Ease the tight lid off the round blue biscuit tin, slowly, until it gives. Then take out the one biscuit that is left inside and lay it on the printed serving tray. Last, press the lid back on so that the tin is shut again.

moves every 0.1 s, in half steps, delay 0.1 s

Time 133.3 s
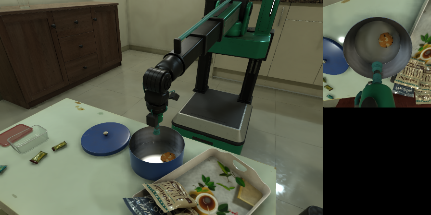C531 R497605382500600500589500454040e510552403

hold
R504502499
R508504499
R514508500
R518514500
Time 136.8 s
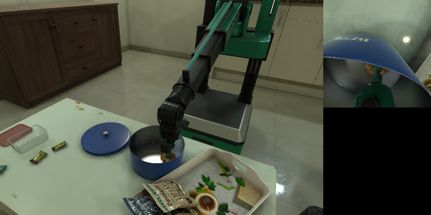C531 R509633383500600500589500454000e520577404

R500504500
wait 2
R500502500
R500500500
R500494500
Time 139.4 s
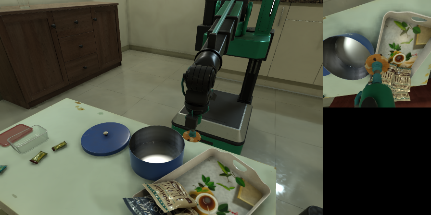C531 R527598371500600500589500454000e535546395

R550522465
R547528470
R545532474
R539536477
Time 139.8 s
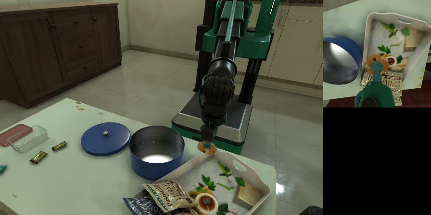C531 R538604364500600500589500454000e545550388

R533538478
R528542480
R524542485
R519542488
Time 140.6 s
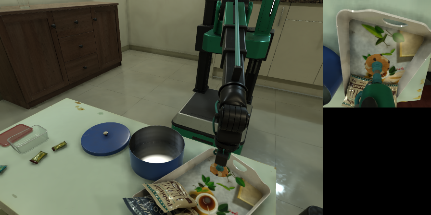C531 R548621358500600500589500454000e554565381

R502526498
R502520500
R502516500
R500510500
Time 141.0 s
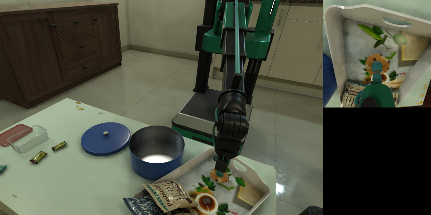C531 R548626357500600500589500454000e555571380

R500506500
hold
R500502500
hold
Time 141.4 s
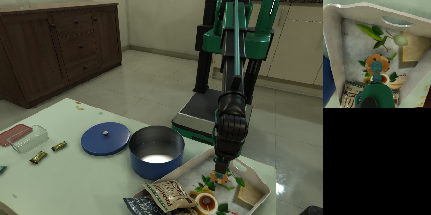C531 R548627357500600500589500454000e555572380

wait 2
R500502500
R500504500
R500506500
R500508500
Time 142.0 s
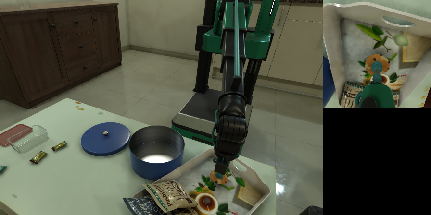C531 R548628357500600500589500454000e555573380

R498510500
R498512500
R500512500
R502510500
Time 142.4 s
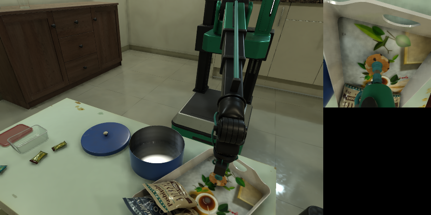C531 R548630357500600500589500454000e554575380

R500510500
R500508500
R500508500
R500506500
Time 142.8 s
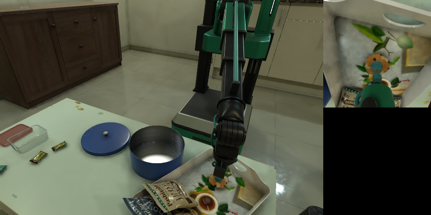C531 R548632357500600500589500454000e554577380

R500504498
hold
hold
hold
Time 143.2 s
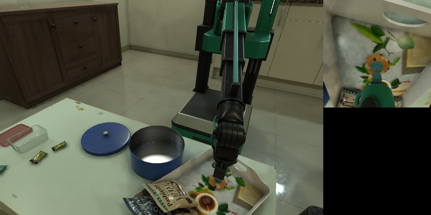C531 R548633357500600500589500454000e554577380

hold
R500502500
hold
R500502500
hold
hold
R500502500500500500530
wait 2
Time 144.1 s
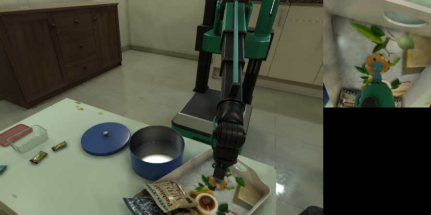C531 R548634357500600500589500454000e554578380

hold
hold
hold
hold
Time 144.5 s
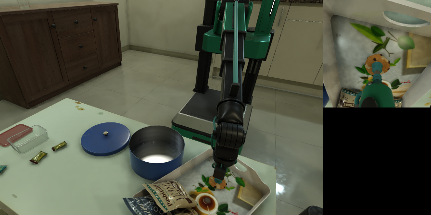C531 R548634357500600500589500454040e554578380

hold
R500498502
R500494502
R500488500
R500482500
R500474500
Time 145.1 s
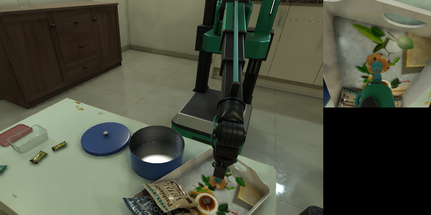C531 R548632357500600500589500454040e554577380

R498468500
R498462500
R498460500
R496452501
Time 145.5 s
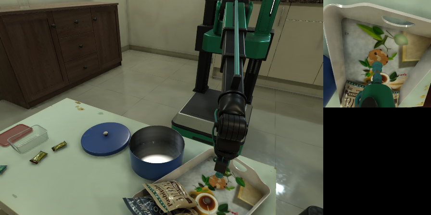C531 R548626357500600500589500454040e554571381

R492448503
R489444507
R481440510
R472440518
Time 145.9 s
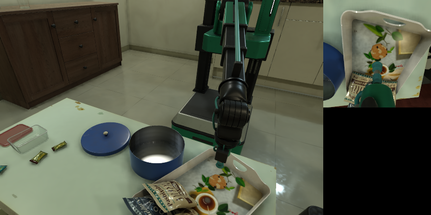C531 R547615358500600500589500454040e553561382

R461446523
R448454531
R440464536
R431470541
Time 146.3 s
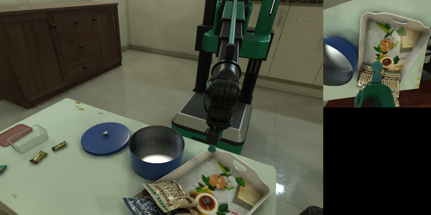C531 R538603363500600500589500454040e546550386

R427476542
R423482542
R421488544
R417490547
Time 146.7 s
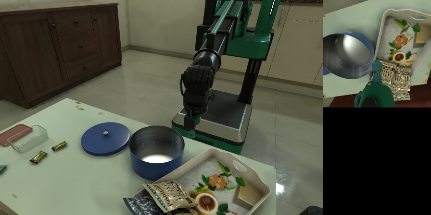C531 R523597372500600500589500454040e532546395

R416492549
R418494549
R418496549
R416498549
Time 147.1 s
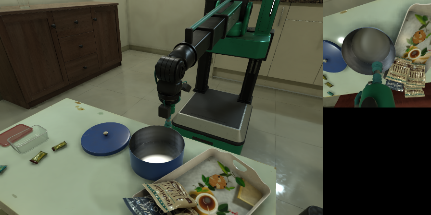C531 R504596382500600500589500454040e516544404

R414500551
R418504549
R417506547
R417508547
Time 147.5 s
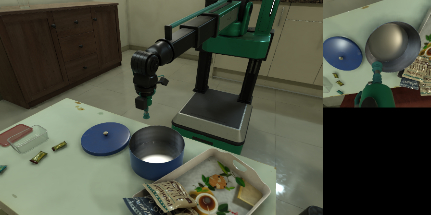C531 R486596393500600500589500454040e500544414

R417510547
R423516544
R427520542
R430524539
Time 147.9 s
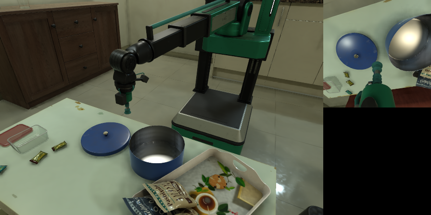C531 R468598403500600500589500454040e485546422

R436532538
R446542533
R451550526
R464554519
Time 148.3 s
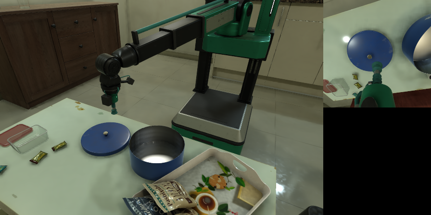C531 R454605412500600500589500454040e472553429

R475558513
R485556508
R491554505
R494552503
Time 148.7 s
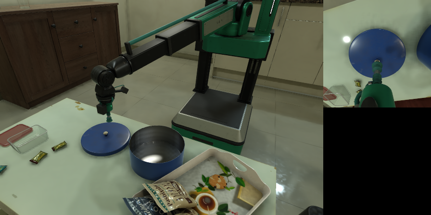C531 R448617415500600500589500454040e466563431

R498544500500500500460
R500538500
R500530500
R500526500
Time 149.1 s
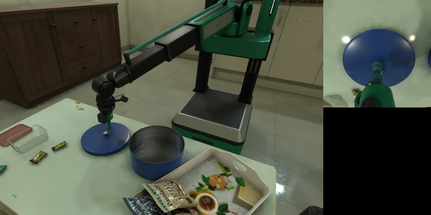C531 R447627415500600500589500454040e465572431

R500522500
R500514500
R500508500
hold
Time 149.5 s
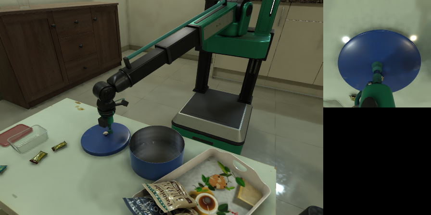C531 R447632415500600500589500454000e465576431

hold
R500506500
R500502500
R500496500
R500488500
R500480500
